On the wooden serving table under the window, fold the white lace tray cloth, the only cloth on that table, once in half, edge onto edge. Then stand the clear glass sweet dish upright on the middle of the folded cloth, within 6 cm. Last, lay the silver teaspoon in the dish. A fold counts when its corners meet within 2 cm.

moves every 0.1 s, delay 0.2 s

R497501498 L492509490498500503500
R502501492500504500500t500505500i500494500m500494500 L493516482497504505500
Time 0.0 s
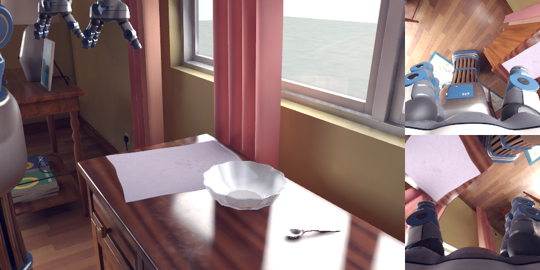C521 R436532525499600500403499523115t500428616i515570617m485570617e405435454 L382529579507600503597494476115t500572616i515429617m485429617e323446515

R504508486501511500500t500511500i500488500m500488500 L499518479498510504500
R505516478502519500500t500511500i500489500m500489500 L504522473499518503500
R505522471503526499500t500507500i500497500m500497500 L510528467499526503500
R506526466504530499500t500504501i500497501m500497501 L514530465499531503500
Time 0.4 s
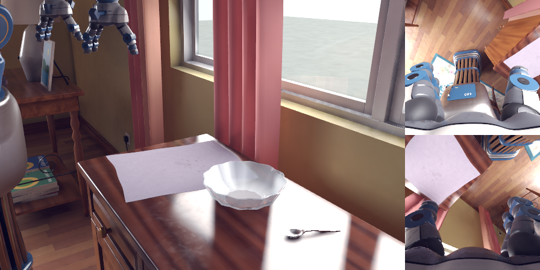C521 R437536520499600502407499538101t500437617i515561618m485561618e405435452 L384534574505600502592496462115t500572616i515429617m485429617e325447514

R507527465504532500500t500501499i500499499m500499499 L515530464499532502500
R507528465503532500500t500502500i500499500m500499500 L516529466499531502500
R507528465503531500500t500508501i500494501m500494501 L517528467499531501500
R507528465503531500500t500501499i500499499m500499499 L519527468500531501500
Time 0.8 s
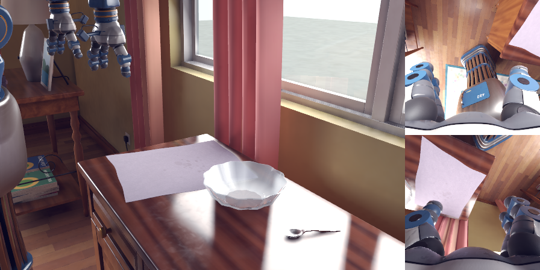C521 R439548507502600507435496576096t500440616i515558618m485558618e405436450 L392546561502600499565498424115t500572616i515429617m485429617e331451514

R507528464503531500500t500503500i500498500m500498500 L519526468500531501500
R509528462503531499500t500509500i500493500m500493500 L519526468500531501500
R510530461503531499500t500501500i500499500m500499500 L518527468500531501500
R510532461502532500500t500497499i500501499m500501499 L519527467500531501500
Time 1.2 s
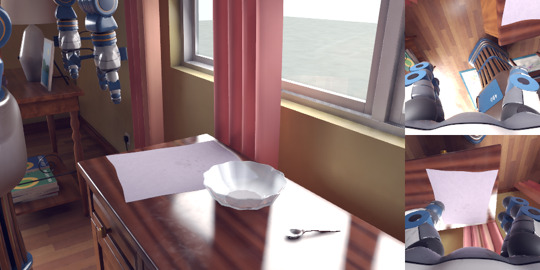C521 R442560493507599510477492597088t500445617i515555618m485555618e409437453 L401558548500600498522498403115t500572616i515429617m485429617e339457514

R512536432499540501500t500494499 L519527467500531501500
R510535429501541501500 L518527468500531501500
R508534429503539500500 L518527467500531501500
R505534424502538501500i500501500m500501500 L518527467500531500500
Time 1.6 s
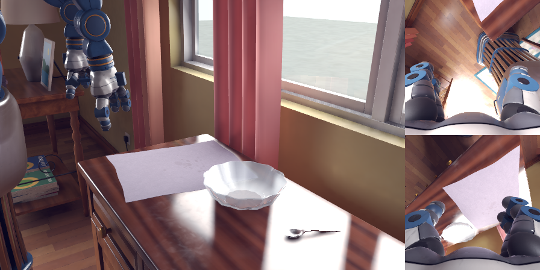C521 R444572480513599509523488597090t500443616i515556617m485556617e420443457 L409570534497600498475497403115t500572616i515429617m485429617e349465513

R505534433502536501500 L518528467500531501500
R504536441502534501500 L518533468500530501500
R503541448502533501500e538541501 L518539468500530501500
R502544460502527500500e536545505 L514541473500526501500
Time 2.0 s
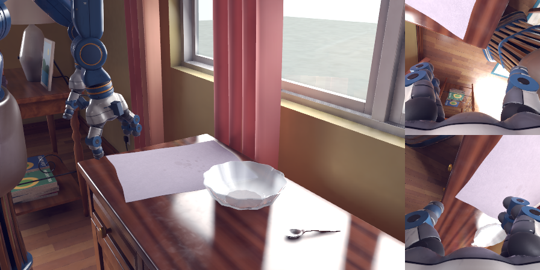C521 R447586466517598510564481575092t500442616i515557617m485557617e435456450 L418582521495600499434496425115t500572616i515429617m485429617e358477509

R501543473501519500500 L509541480500517500500
R500536485501510500500 L504535489500509500500
R499526494 L500525495
R499516497 L498515498500501499500
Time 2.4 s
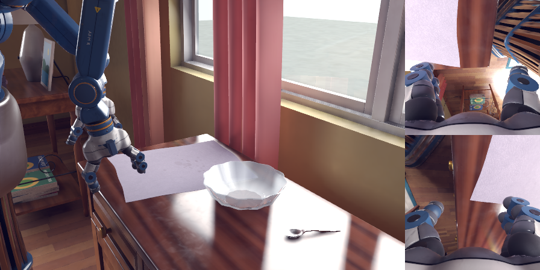C521 R448604457520598508583479552092t500442616i515557617m485557617e447474443 L423600513493600501415495447115t500572616i515429617m485429617e366493505

R500507498 L498506498
hold
hold
hold
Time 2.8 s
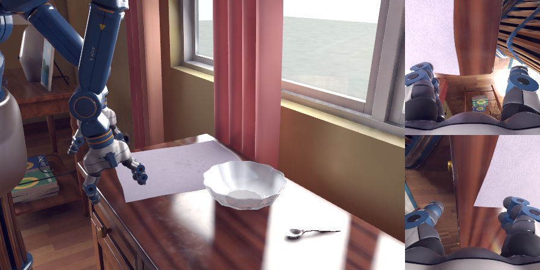C521 R448607458520598508583479552092t500442616i515557617m485557617e449479443 L423603513494600501415495448115t500572616i515429617m485429617e366496505

hold
R500502496
R500503495 L498500497
hold
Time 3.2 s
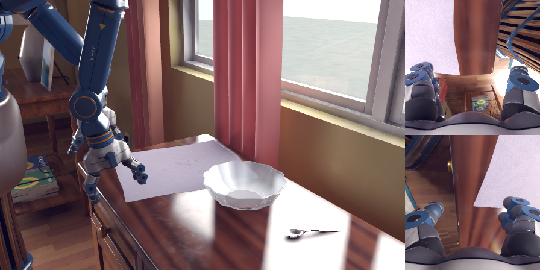C521 R448607458520598508583479552092t500442616i515557617m485557617e449479443 L423603513494600501415495448115t500572616i515429617m485429617e366496505

R500502495 L498500497
hold
hold
R498506497 L497505498
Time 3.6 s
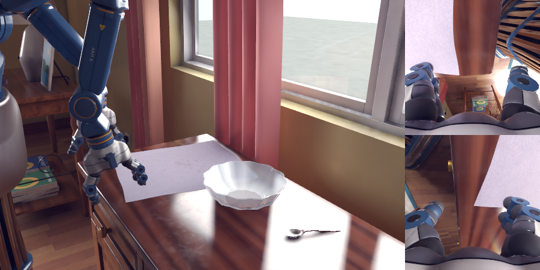C521 R448608457520598508583479552092t500442616i515557617m485557617e449479443 L423603513494600501415495447115t500572616i515429617m485429617e366496505

R497510498 L496510498
R497513498 L496513498
R496513499 L496512497500500500500
R496511498 L496510497
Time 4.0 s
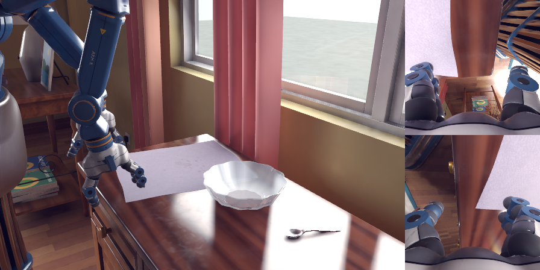C521 R447611457520598508583479552092t500442616i515557617m485557617e451482443 L422607513494600501415495448115t500572616i515429617m485429617e367498505

R498508497 L497507498
R499505497 L498504498
R500503497
hold
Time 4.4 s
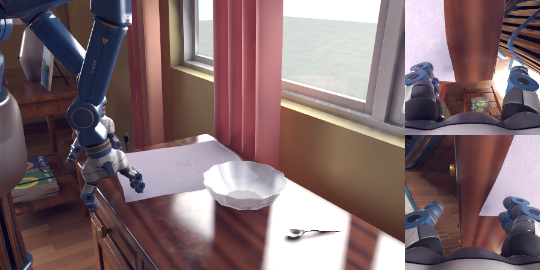C521 R446614458520598508583479552092t500442616i515557617m485557617e452486444 L421610513494600500415495447115t500572616i515429617m485429617e367500505

hold
hold
hold
hold
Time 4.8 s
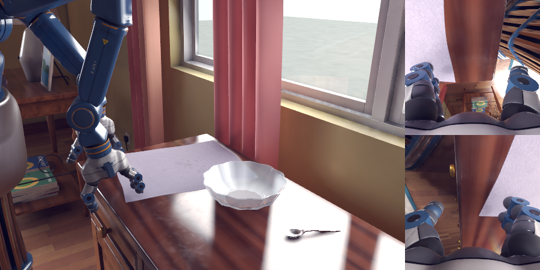C521 R446614458520598508583479552092t500442616i515557617m485557617e452486444 L421610513494600500415495447115t500572616i515429617m485429617e367500505

R500502496
hold
hold
hold
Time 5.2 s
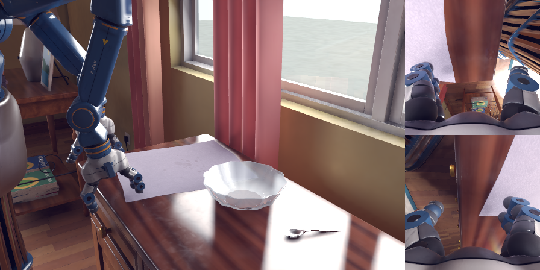C521 R446614458520598508583479552092t500442616i515557617m485557617e452486444 L421610513494600500415495447115t500572616i515429617m485429617e367500505

hold
L498502498
R500503497
hold
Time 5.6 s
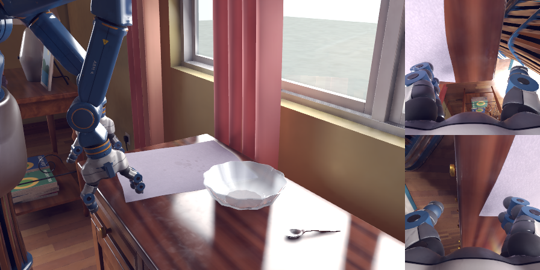C521 R446614458520598508583479552092t500442616i515557617m485557617e452486444 L421610513494600500415495447115t500572616i515429617m485429617e367500505

L498501497
R500502496
L498501497
hold
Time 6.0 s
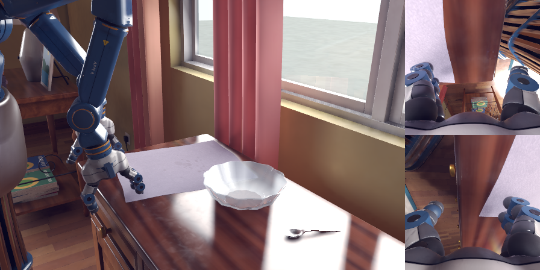C521 R446614458520598508583479552092t500442616i515557617m485557617e452486444 L421611513494600500415495447115t500572616i515429617m485429617e367500505

R500502497
hold
hold
L499501498
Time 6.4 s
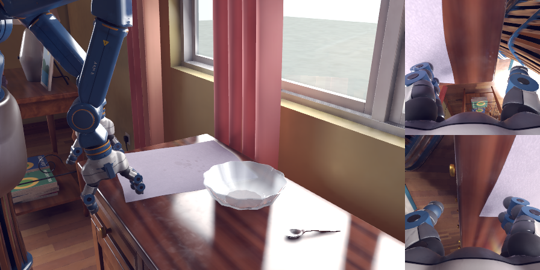C521 R446614458520598508583479552092t500442616i515557617m485557617e452487444 L421611513494600500415495447115t500572616i515429617m485429617e367501505

R500503497
L498502498
L498502497
R500502496 L498502497
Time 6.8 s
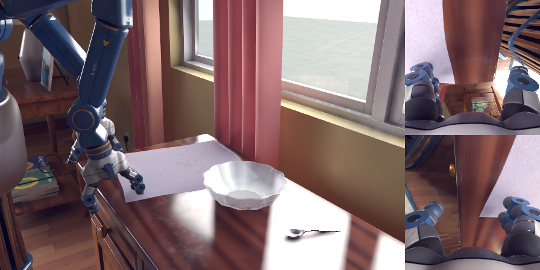C521 R446615458520598508583479552092t500442616i515557617m485557617e452487444 L421611513494600500415495447115t500572616i515429617m485429617e367501505

R500503496 L498502497
L498502498
hold
hold
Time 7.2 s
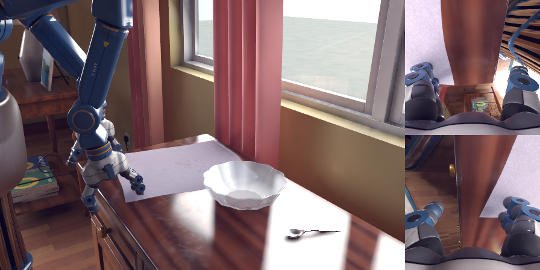C521 R446615458520598508583479552092t500442616i515557617m485557617e453487444 L421612513494600500415495447115t500572616i515429617m485429617e368501505

R500502497
L498501497
R500503497 L498502497
L498502498
